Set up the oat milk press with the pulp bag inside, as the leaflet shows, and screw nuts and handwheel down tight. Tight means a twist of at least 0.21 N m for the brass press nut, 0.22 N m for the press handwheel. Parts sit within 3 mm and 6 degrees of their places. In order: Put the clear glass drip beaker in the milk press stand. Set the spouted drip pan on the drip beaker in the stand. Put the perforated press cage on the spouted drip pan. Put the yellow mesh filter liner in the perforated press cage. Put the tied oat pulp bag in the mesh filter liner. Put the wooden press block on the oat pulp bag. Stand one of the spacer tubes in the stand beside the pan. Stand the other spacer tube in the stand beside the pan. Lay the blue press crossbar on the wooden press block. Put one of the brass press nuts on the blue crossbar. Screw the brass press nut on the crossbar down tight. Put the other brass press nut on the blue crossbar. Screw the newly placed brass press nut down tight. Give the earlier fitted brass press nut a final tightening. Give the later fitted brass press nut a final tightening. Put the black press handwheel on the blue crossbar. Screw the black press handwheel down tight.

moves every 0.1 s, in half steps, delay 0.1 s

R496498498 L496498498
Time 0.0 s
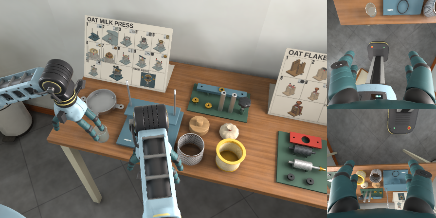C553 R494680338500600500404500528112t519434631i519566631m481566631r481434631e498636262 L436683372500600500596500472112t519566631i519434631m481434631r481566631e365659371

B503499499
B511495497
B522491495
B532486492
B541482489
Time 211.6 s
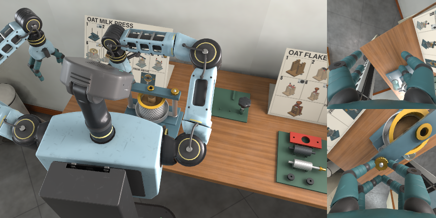C553 R460708438500600500561500421021t518481630i519518631m481505626r481495626e532651411 L388702453500600500570500571083t518550631i519450631m481450631r481550631e341675399

R502496499500520500500
R502496499500520500500
Ri499462476
Ri499462476
Ri499462476
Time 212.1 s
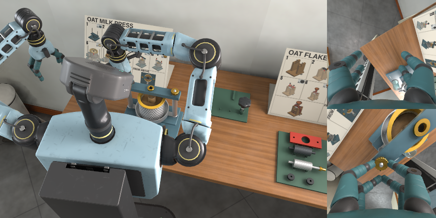C553 R460708438500600500554500416021t518481630i519518631m481505626r481495626e532651411 L388702453500600500570500571083t518550631i519450631m481450631r481550631e341675399

R502496496i499462476
Ri499462476
Rt500514495i499479491m500488493r500512493
R502496496500504500500t499500500i500499500m500501500r500501500
Rt500498500i500502500m500502500r500498500
Rt501496500i500504500m500504500r500496500
R502490496t501490500i500510500m500515502r500485502
R503478498t501478500i500519500m500527504r500473504
R508464498500494500500t500484500i500516500m500526504r500474504
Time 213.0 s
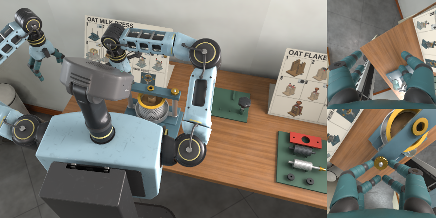C553 R460707438500600500552500415036t518473630i519525631m481514628r481486627e532650411 L388702452500600500570500571083t518550631i519450631m481450631r481550631e341675399

R514454496500488500500t500492501m500519503r500481503
R540450492500470500500m500510501r500489501e530486484
R574454487501446502500t500501500
R607466484500428500500
R624478481500420500500m500502500
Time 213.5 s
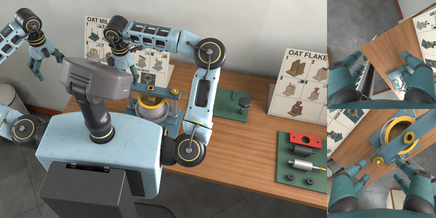C553 R467698437500600500568500427062t518461631i519538631m481538631r481462631e541649407 L388702453500600500570500571083t518550631i519450631m481450631r481550631e341675399

R616490483500432500500
R589496485499452498500m500501500
R557500489499472498500
R529500494
hold
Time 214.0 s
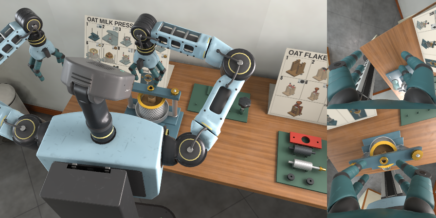C553 R486696435499600500591501458062t518461631i519539631m481539631r481462631e555653402 L388702452500600500570500571083t518550631i519450631m481450631r481550631e341675399

hold
hold
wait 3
R501500497
hold
R501502497
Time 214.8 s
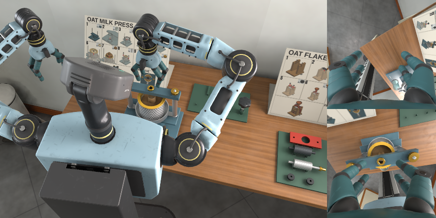C553 R487696435500600500591500459062t518461631i519539631m481539631r481462631e555654402 L388702453500600500570500571083t518550631i519450631m481450631r481550631e341675399

hold
hold
hold
R515498502500498500500
R535498507500496500500
R568500515500492500500
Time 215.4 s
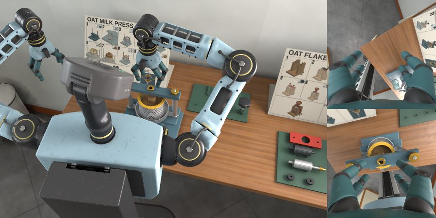C553 R487697435500600500591500459062t518461631i519539631m481539631r481462631e556654402 L388702453500600500570500571083t518550631i519450631m481450631r481550631e341675399

R601504523500488500500e557522463
R628512530502480499500
R644524532502476499500
R649538529502470499500
R647550525500468500500
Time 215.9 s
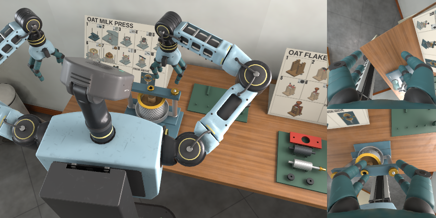C553 R509699441499600500595501470062t518461631i519539631m481539631r481462631e570661393 L388702452500600500570500571083t518550631i519450631m481450631r481550631e341675399

R645560519500466500500
R646566512501464497500
R645570508501464497500e545542435
R646570505501464497500
R645570503501464497500
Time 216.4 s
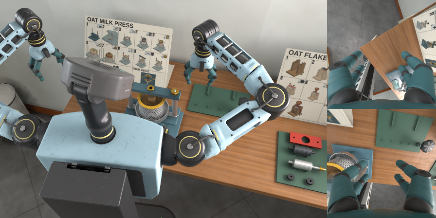C553 R539712445499600500600501494062t518461631i519539631m481539631r481462631e580672380 L388702452500600500570500571083t518550631i519450631m481450631r481550631e341675399

R645570503501466497500
R643572504501468497500
R641572505502470499500
R636568504502474499500
R626562503503478498500
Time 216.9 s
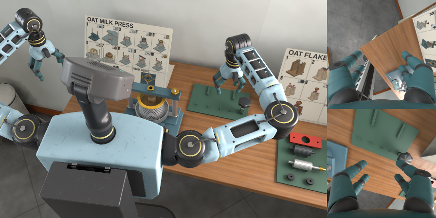C553 R568726446499600499598502517062t518461631i519539631m481539631r481462631e584679371 L388702452500600500570500571083t518550631i519450631m481450631r481550631e341675399

R599548501502484496500
R568532501
R538518500
hold
hold
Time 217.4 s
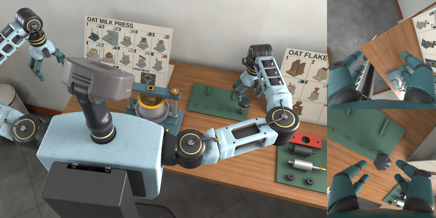C553 R585735447499600500597501526062t518461631i519539631m481539631r481462631e585681370 L388702452500600500570500571083t518550631i519450631m481450631r481550631e341675399

hold
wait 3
R496498500
hold
hold
hold
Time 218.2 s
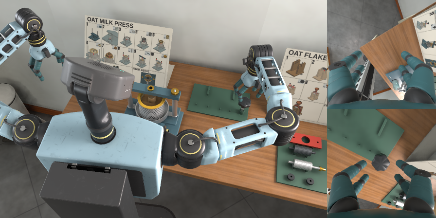C553 R585735447500600500597500526062t518461631i519539631m481539631r481462631e585681370 L388702452500600500570500571083t518550631i519450631m481450631r481550631e341675399

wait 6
R485490498t500511500i500489500m500489500r500511500
R466482497t500504500i500494500m500494500r500506500
R430464500t500513498i500480496m500480496r500520496
R398450501t500505500i500495500m500495500r500505500e493478516
R370436502m500497500
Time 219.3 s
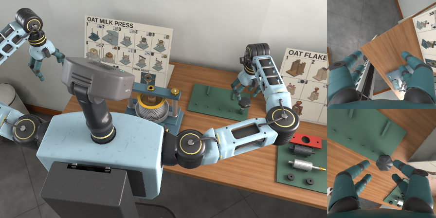C553 R579731447500600501597500526039t518471630i519526630m481527630r481474630e585679371 L389702452500600500570500571083t518550631i519450631m481450631r481550631e341675399

R356430501t500508499i500488498m500488498r500512498
R348426501t500500501i500502501m500501501r500498501
R347424502m500503501
R347424502t500496501i500507501
R346424500
